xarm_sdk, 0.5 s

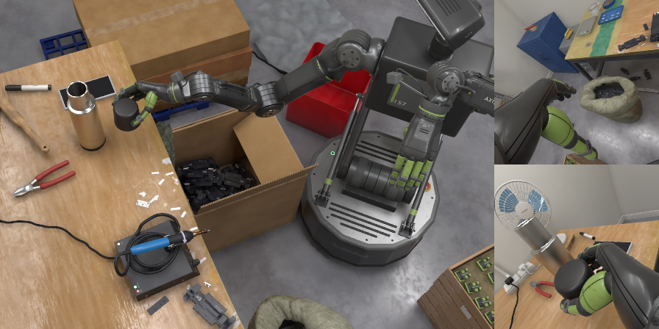R 427 -746 888, 81 -41 -41, -45 -89 0, 66, tips 16 7 124, 21 88 126, 4 89 125, -13 88 122, -28 85 109. L 425 -20 1107, 0 0 -100, -100 0 0, 96, tips 15 12 123, 21 -106 124, 4 -106 125, -13 -107 122, -28 -104 102. Camera 1244 -156 2335, -48 -13 -87, -36 93 5
right.set_servo_cartesian([427.5, -745.9, 888.4, 179.6, -65.7, -26.2])
right.set_gripper_position(587)
right.move_thumb(15.5, 7.3, 124.5)
right.move_index(21.1, 87.7, 125.6)
right.move_middle(3.8, 89.4, 125.1)
right.move_ring(-12.6, 88.4, 121.6)
right.move_little(-27.6, 85.5, 108.9)
left.set_servo_cartesian([425.3, -19.6, 1107.0, 180.0, 0.1, -90.0])
left.set_gripper_position(850)
left.move_thumb(15.0, 11.9, 123.1)
left.move_index(21.1, -105.6, 124.2)
left.move_middle(4.0, -106.2, 125.3)
left.move_ring(-12.6, -106.9, 121.5)
left.move_little(-28.2, -104.4, 102.2)

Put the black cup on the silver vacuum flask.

right.set_servo_cartesian([434.2, -761.1, 1000.0, 180.0, -65.1, -26.0])
right.set_gripper_position(459)
right.move_thumb(15.4, 25.7, 123.0)
right.move_index(21.0, 78.4, 125.7)
right.move_middle(4.0, 83.8, 125.4)
right.move_ring(-12.4, 86.3, 121.6)
left.set_servo_cartesian([425.5, -19.4, 1106.6, 180.0, 0.0, -90.0])
